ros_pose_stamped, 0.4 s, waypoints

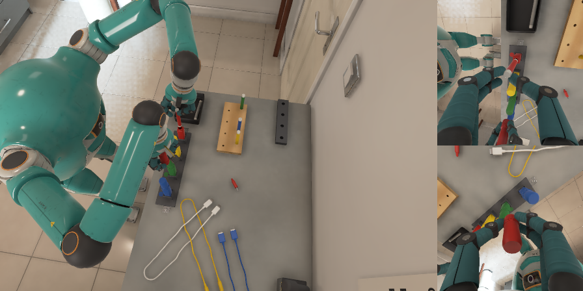R 437 -110 189, 0 0 -100, -59 -81 0, 16, tips 0 -17 145, 12 15 146, -12 17 146. L 442 53 206, -21 4 -98, 98 1 -21, 7, tips 0 6 142, 12 -15 146, -12 -21 147. Base. Camera 639 -433 948, -6 46 -89, 99 15 2
right_pose: {position: {x: 0.4373, y: -0.1101, z: 0.1895}, orientation: {x: 0.951, y: -0.310, z: 0.000, w: 0.001}}
right_gripper: {position: 0.0158}
right_thumb: {thumb_x: 0.0000, thumb_y: -0.0170, thumb_z: 0.1446}
right_index: {index_x: 0.0115, index_y: 0.0151, index_z: 0.1456}
right_middle: {middle_x: -0.0115, middle_y: 0.0167, middle_z: 0.1462}
left_pose: {position: {x: 0.4416, y: 0.0533, z: 0.2062}, orientation: {x: -0.703, y: -0.703, z: 0.060, w: 0.089}}
left_gripper: {position: 0.0067}
left_thumb: {thumb_x: 0.0000, thumb_y: 0.0057, thumb_z: 0.1417}
left_index: {index_x: 0.0115, index_y: -0.0151, index_z: 0.1457}
left_middle: {middle_x: -0.0115, middle_y: -0.0211, middle_z: 0.1467}
base: {forward: 0.0000, left: 0.0000, turn_left: 0.000}

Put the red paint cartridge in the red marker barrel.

right_gripper: {position: 0.0008}
right_thumb: {thumb_x: 0.0000, thumb_y: -0.0017, thumb_z: 0.1384}
right_index: {index_x: 0.0115, index_y: 0.0060, index_z: 0.1425}
right_middle: {middle_x: -0.0115, middle_y: 0.0007, middle_z: 0.1401}
left_pose: {position: {x: 0.4412, y: 0.0512, z: 0.1946}, orientation: {x: -0.703, y: -0.703, z: 0.060, w: 0.089}}
left_gripper: {position: 0.0000}
left_thumb: {thumb_x: 0.0000, thumb_y: -0.0020, thumb_z: 0.1379}
left_index: {index_x: 0.0115, index_y: -0.0033, index_z: 0.1411}
left_middle: {middle_x: -0.0115, middle_y: -0.0213, middle_z: 0.1466}
base: {forward: 0.0000, left: 0.0001, turn_left: 0.000}
